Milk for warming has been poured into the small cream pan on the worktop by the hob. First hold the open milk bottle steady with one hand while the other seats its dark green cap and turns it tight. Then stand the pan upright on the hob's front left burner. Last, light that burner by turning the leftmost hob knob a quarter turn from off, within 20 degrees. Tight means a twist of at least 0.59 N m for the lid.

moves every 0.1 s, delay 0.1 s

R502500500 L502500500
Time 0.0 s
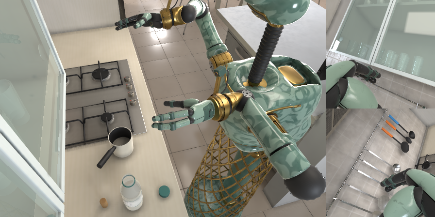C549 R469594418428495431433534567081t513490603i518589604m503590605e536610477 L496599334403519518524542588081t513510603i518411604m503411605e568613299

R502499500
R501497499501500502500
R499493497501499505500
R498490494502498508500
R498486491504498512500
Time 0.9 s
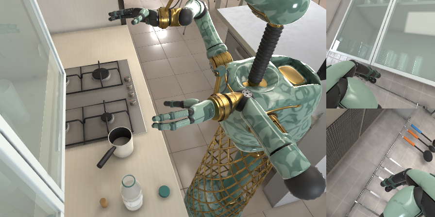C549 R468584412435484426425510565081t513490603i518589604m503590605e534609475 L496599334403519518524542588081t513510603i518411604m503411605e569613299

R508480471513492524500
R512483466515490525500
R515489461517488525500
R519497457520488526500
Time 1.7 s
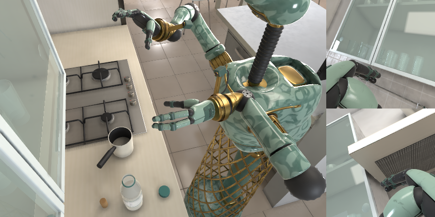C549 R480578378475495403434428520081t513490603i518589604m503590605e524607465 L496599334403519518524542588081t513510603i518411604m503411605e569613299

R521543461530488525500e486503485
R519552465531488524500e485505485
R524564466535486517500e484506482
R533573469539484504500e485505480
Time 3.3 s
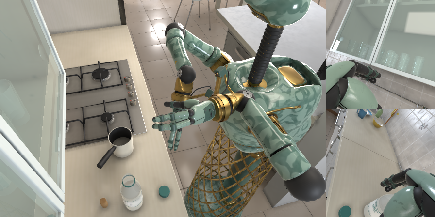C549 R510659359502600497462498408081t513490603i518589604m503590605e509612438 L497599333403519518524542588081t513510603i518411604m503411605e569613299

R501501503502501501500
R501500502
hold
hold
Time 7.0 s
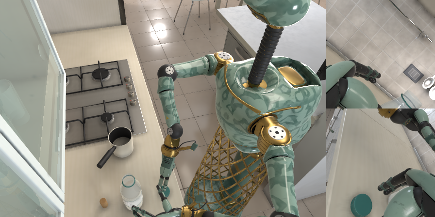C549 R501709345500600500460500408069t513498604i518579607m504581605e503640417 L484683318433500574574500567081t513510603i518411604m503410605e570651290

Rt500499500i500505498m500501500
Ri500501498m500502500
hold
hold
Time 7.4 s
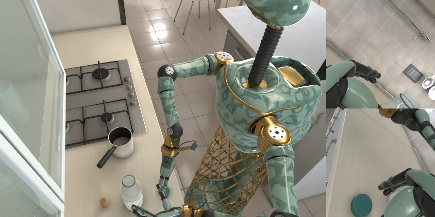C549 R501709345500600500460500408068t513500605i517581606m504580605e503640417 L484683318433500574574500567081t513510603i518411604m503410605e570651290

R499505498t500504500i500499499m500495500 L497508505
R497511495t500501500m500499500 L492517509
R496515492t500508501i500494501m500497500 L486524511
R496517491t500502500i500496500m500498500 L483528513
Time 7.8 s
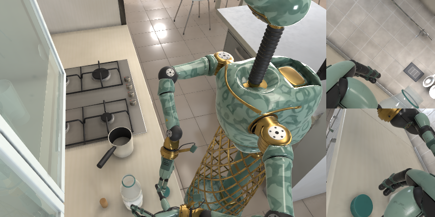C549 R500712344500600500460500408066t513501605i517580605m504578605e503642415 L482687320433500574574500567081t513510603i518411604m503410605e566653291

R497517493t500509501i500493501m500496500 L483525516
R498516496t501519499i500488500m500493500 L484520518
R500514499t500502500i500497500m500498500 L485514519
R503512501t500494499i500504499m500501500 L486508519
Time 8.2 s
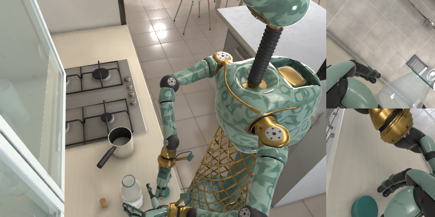C549 R497719340500600500460500408051t513509605i517572606m504575605e505648410 L474698326433500575575500567081t513510603i518411604m503410605e554660297

R503509502 L488504516
R502509503t500491499i500505500 L491502512
Rt500496500 L495501506
R501501501t500499500
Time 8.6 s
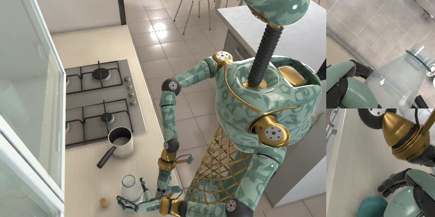C549 R498724340500600500460500408060t513503604i518576605m504575605e506652409 L468701333433500574574500567081t513510603i518411604m503410605e548664302

Rt500501500
hold
hold
hold
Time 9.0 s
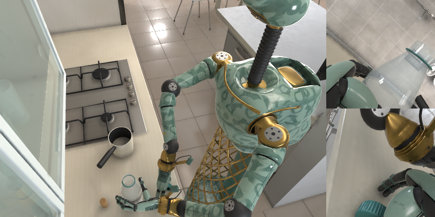C549 R497724339500600500460500408061t513503604i517576606m504575605e506652409 L467701332433500574574500567081t513510603i518411604m503410605e548664302

R502500503
R502500504
hold
hold
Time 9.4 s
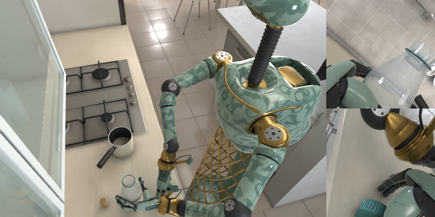C549 R498724340500600500460500408060t513503604i517576606m504575605e506652409 L467701332433500574574500567081t513510603i518411604m503410605e548664302

hold
Rt500506500i500496500m500495500 Lt500495501i500505501m500505500
hold
Ri500496500m500495500 Li500506501m500505500
Rt500505500i500496500m500495500 Lt500494500i500505500m500505500
Rt500505500i500496500m500495500 Lt500494500i500505500m500505500
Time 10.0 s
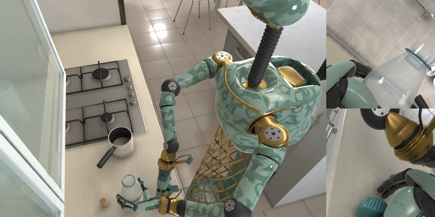C549 R498724340500600500460500408050t513508604i517572606m504570605e506652409 L467701332433500574574500567076t513505604i518417605m503416605e548664302

Ri500496500m500495500 Li500504500m500505500
Rt500504500i500495500m500495500 Li500499500m500505500
Rt500504500i500495500m500495500 Lt499500500i500499500m500505500
Rt500504500i500495500m500495500 Lm500505500
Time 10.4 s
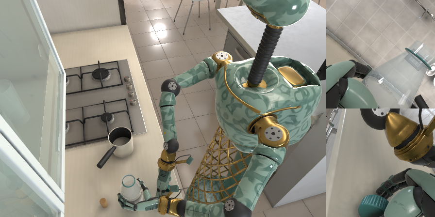C549 R498724340500600500460500408040t513513604i517566606m504564605e506652409 L467701333433500574574500567068t513501604i518419605m504421605e548664302

Rt500504500i500494500m500495500 Lt500492501i500505501m500501500
Rt500504500i500494500m500495500 Lt501479500i500512501m500504500
Rt500504500i500494500m500495500 Lt502469497i500519500m500508499
Rt500504500i500494500m500495500 Lt502468497i499519500m500510499
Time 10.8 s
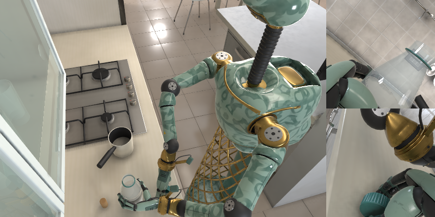C549 R498724340500600500460500408029t513517604i517560606m504558605e506652409 L467701333433500574574500567064t513499605i518422606m504422605e548664302

Rt500504500i500494500m500495500 Lt502469496i499519499m500512499
Rt500504500i500494500m500495500
Rt500504500i500494500m500495500 Li500519500
Rt500505500i500494500m500495500
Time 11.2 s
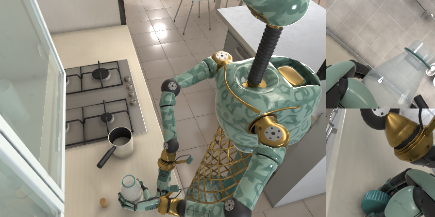C549 R498724340500600500460500408020t513521605i517554606m504553605e506652409 L467701333433500574574500567062t513497605i517422605m503423605e548664302

Rt500505500i500494500m500495500
Rt500505500i500493500m500495500
Rt500505500i500493500m500494500
Rt500500499m500494499
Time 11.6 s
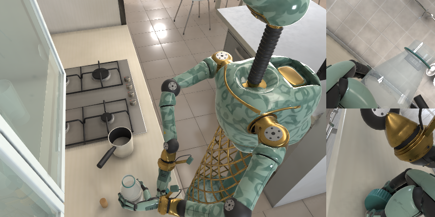C549 R498724340500600500460500408009t513526605i517547606m504548606e506652409 L467701333433500574574500567062t513497604i518422605m503423605e548664302

Rt500511497i500492497m500496498
Rt502523491i499488494m500494496
Rt504533486i499485492m500493495
R502499502m500492495
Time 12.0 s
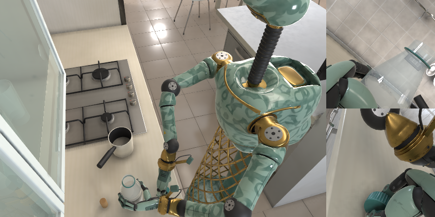C549 R498724340500600500460500408007t512524605i517541605m504546606e506652409 L467701333433500574574500567062t513497604i518422605m503423605e548664302

Rt506532486i499484492m501489495 L502498501
R502499502i499481491m501488494
Rt505529487i499479490m501487493
hold
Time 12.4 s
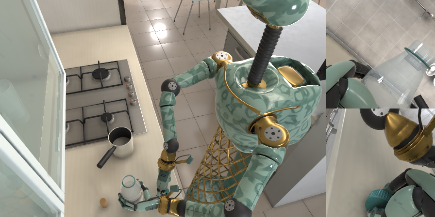C549 R498724340500600500460500408006t512528604i517544606m504548606e506652409 L467701332433500574574500567062t513497604i518422605m503422605e548663302

L501498502
hold
R501497508
R499493517
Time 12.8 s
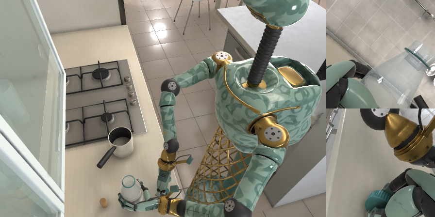C549 R498724340500600500460500408006t512527605i518544606m502547606e505651410 L467701332433500574574500567062t513497604i518422605m503422605e548663302

R496492525504499499500e493489513
R494494531511497497500e495486509
R493497532515496495500
R493499529516496495500
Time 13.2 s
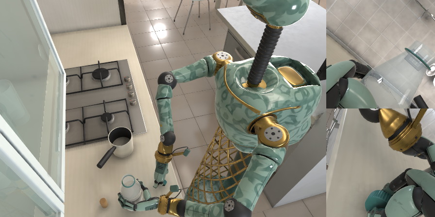C549 R494721351503599510462511408006t512527605i518544606m502547606e503645416 L467701333433500574574500567062t512497604i518422605m503422605e548664302

R493499527516496495500
R494499527516496494500
R494500528516495494500
R494501528516495494500
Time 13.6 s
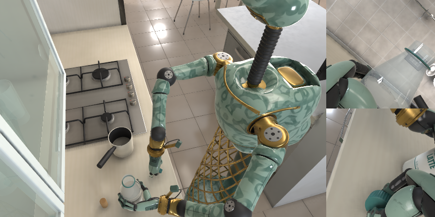C549 R491721362509594531469533411006t512527605i518544606m502547606e502644417 L467701332433500574574500567062t512497604i518422605m503422605e548663302

R494501527515496495500
R494502526514496495500
R495505522511497497500
R498507516
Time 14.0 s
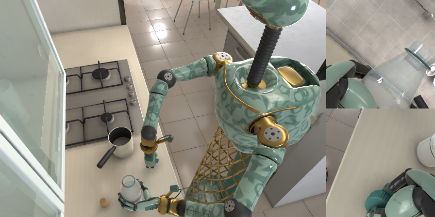C549 R487721374514584553479555419006t513527605i518544606m502547606e503647416 L467701333433500574574500567062t512497604i518422605m503422605e548663302

R500506510
R502503505501500500500
hold
R502499502
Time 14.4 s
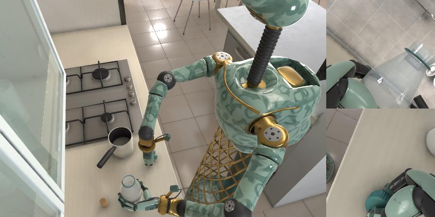C549 R486724378514581557480559422006t513527605i518544606m502547606e503648416 L467701333433500574574500567062t512497604i518422605m503422605e548663301

Lt504470497
hold
R502499502t503523491i498484493m502490495
R501497499t501508498i499495498m501497499
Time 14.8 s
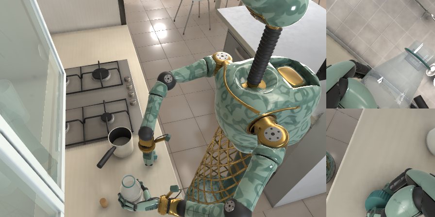C549 R486723378514581557480559422006t513527605i518544606m502546606e503648416 L467701332433500574574500567062t512497604i518422605m503422605e548664301

R501494496t500499500i500501500m500501500
R501492494t500498500i500503500m499503500
R500492493t500497500i500503500m499504500
R499493492t500496500i500505500m499505500
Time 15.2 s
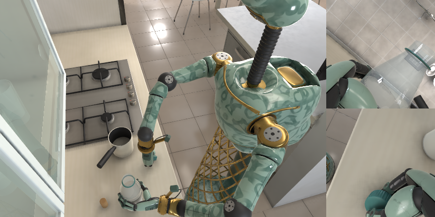C549 R486721375514581557480559422010t513525605i518546606m501548606e504648413 L467701332433500574574500567062t512497604i518422605m503423605e548664301

R499495493499500500500t500490500i499515500m500512500
R501497497t500484500i500521500m501517500
Rt500479499i500525499m501519500
Rt500486499m502515500
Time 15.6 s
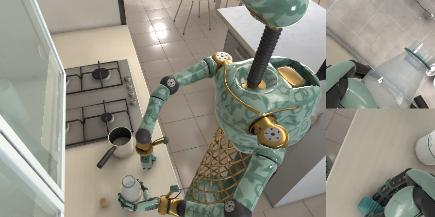C549 R485719372515581557480559422030t513516605i518558606m501559606e505649411 L467701332433500574574500567062t513497604i518422605m503423605e548664302

Rm502511499
Rt500498500
hold
R502498503498498501500m500501500
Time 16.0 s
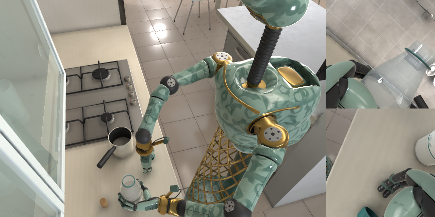C549 R485719372515581557480559421060t513503604i518575605m503575605e505649411 L467701333433500574574500567062t513497604i518422605m503423605e548664302

R501494504494496502500t500501500
R500492505491495502500
R499492507488495502500e492495524
R500493509486496503500e491497530
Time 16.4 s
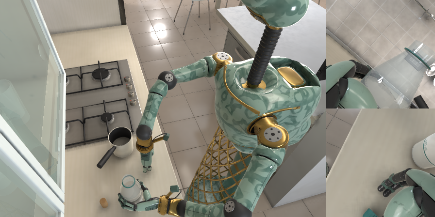C549 R484718372510585551484552416060t513503604i518576605m503576605e503645416 L467701332433500574574500567062t513497604i518422605m503423605e548664302

R502495510485498503500
R504496509485499503500
R504498508485500503500
R503501506484500502500
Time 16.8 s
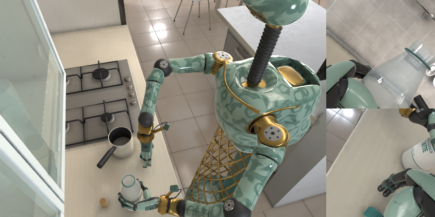C549 R484715375504596528485528405060t513503604i518576605m503576605e499642433 L467701333433500574574500567062t513497604i518422605m503423605e548663302

R502504503484500502500
R502505502486500502500 Lt505470496i499519500m500511499
R503505502488500502500
R502504498492500502500
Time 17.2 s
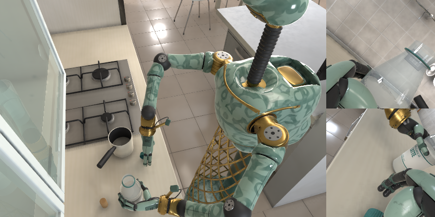C549 R484717375501600505485505401060t513503604i518576605m503576605e499646442 L467701333433500574574500567062t513497604i517422605m503423605e548663302

R501502493496501501500
R501499488
R501497487500500500500
R501497487 Lt502470497
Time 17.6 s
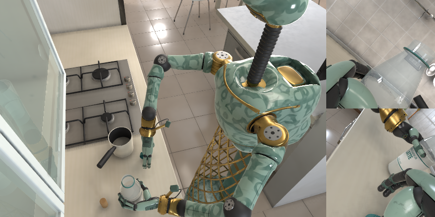C549 R483718371500600500484500401060t513503604i518576605m503576605e499647440 L467701333433500574574500567062t514497604i517422605m503423605e548663302

R501497487
R501498491
R502499497
hold
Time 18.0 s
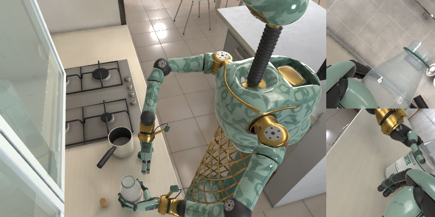C549 R482717365500600500484500401060t513503604i518576605m503576605e499647435 L467701332433500574574500567062t514497604i517422605m503423605e548663302

hold
Lt501470496
hold
R503500500
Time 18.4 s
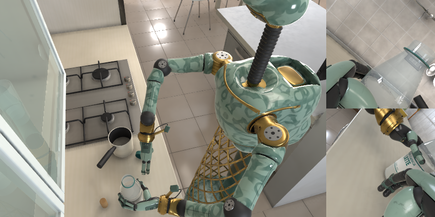C549 R482717365500600500484500401060t513503604i518576605m503576605e499647435 L467701333433500574574500567062t514497604i517422605m503423605e548663302

hold
hold
hold
R502487504e500501506
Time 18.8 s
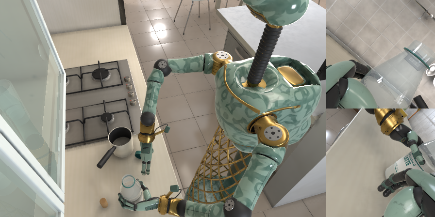C549 R482717365500600500484500401060t513503604i518576605m503576605e499648434 L467701333433500574574500567062t513497604i517422605m503423605e548663302

R500476508e500493512
R491478520500502500500
R482485531500503500500
R481492532500503500500
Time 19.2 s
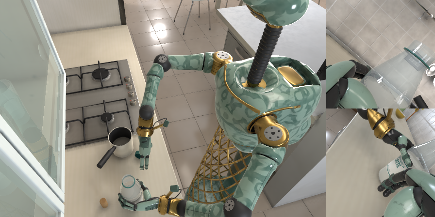C549 R480710369500600500483500401060t513503604i518576605m503576605e499644440 L467701332433500574574500567062t513497604i517422605m503423605e548663302

R485497526500503500500
R492500514
R499500504
hold
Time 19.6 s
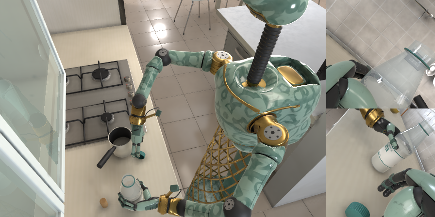C549 R472708379500600500480500402060t513503604i518576605m503576605e500645448 L467701333433500574574500567062t513497604i517422605m503423605e548663302

hold
R501511497500503500500
R500522494500505500500
R501523494
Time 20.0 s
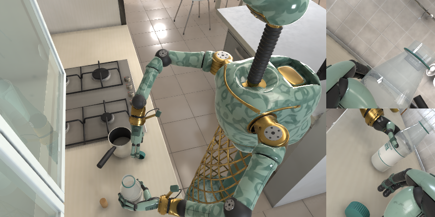C549 R472711378500600500477500403060t513503604i518576605m503576605e500647445 L467701333433500574574500567062t512497604i517422605m503423605e548663302

R501519495
R500512493
R499503490
R499498488
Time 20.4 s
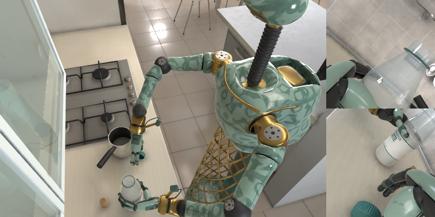C549 R471718375500600500475500403060t513503604i518576605m503576605e500650441 L467701333433500574574500567062t512497604i517422605m503423605e548663302

R499496486
R499496486
R499498487
R500499493
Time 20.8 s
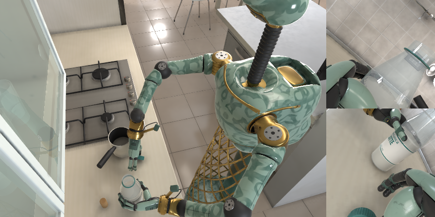C549 R470718368500600500475500403060t513503604i518576605m503576605e499651435 L467701333433500574574500567062t512497604i517422605m503423605e548663302

hold
hold
Lt501470497i501520500
R503499503
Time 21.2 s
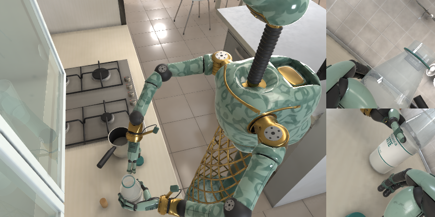C549 R469717366500600500475500403060t513503604i518576605m503576605e500652433 L467701333433500574574500567062t513497604i517422605m503423605e548663302

R505500511e500505508
R506503518
R505509517
R505514512
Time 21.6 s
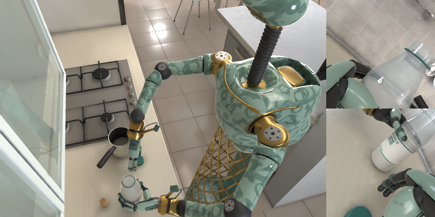C549 R470718370500600500475500403060t513503604i518576605m503576605e499652437 L467701332433500574574500567062t512498604i518423605m503423605e548663302

R504514506
R503511502
hold
hold
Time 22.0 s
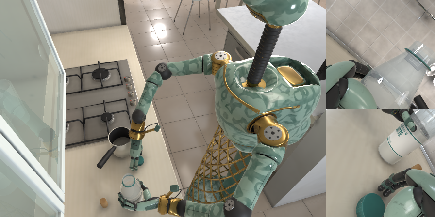C549 R471724373500600500475500403060t513503604i518576605m503576605e500656438 L467701333433500574574500567062t512498604i518423605m503423605e548663302

R502499502
hold
Rt500505500i500495500m500496500
R504499503i500494500m500495500 Lt503470497i499519500
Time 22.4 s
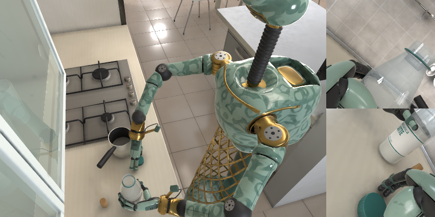C549 R470724373500600500475500403060t513504604i518576605m503576605e500656438 L467701333433500574574500567062t512498604i518423605m503423605e548663302

R504500504t500505500i500494500m500495500
R504500504t500505500i500495500m500495500
R503499503t500505500i500495500m500495500
Ri500495500m500495500
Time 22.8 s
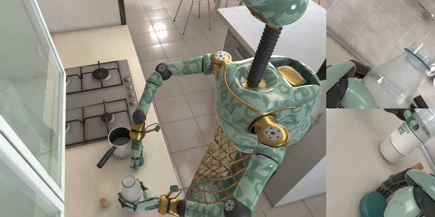C549 R471725374500600500475500403047t513509604i518568605m503570605e500656439 L467701332433500574574500567062t512498604i517423605m503423605e548663302

Rt499504500i500495500m500495500
Rt499504500i500495500m500495500
R503499501t500499500i499500500m500495500
Ri500501500m500495500
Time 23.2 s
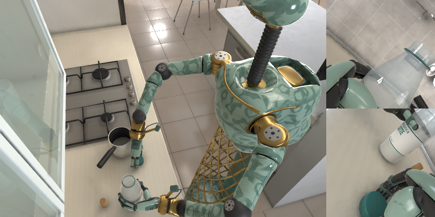C549 R471725374500600500475500403040t512512605i518564605m503564605e500656439 L467701332433500574574500567062t512498604i517423605m503423605e548663302

Rt500501500i500499500m501500500
Rt500508500i500495500m500500499
Rt500514498i500492499m500499499
R503497502t500511498i500494499 L502498502
